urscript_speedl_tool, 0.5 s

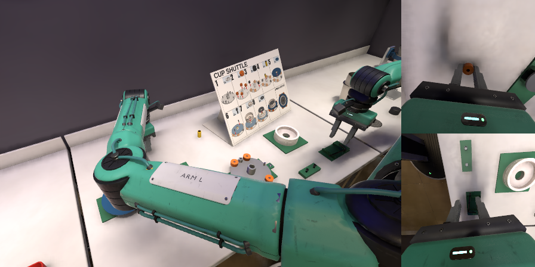R 477 490 572, 0 100 0, -61 0 79, 36. L -213 592 637, 0 100 0, 61 0 -79, 26. Base. Camera 1471, 0 64 77, 100 0 0

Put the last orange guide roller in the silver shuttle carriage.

speedl(in_tool([0.000, 0.000, 0.000, 0.00, 0.00, 0.00]), a=5) # right
rq_move(171) # right
speedl(in_tool([0.006, 0.016, -0.091, 0.00, 0.00, 0.00]), a=5) # left
rq_move(208) # left
set_base([0.000, 0.000, 0.000])
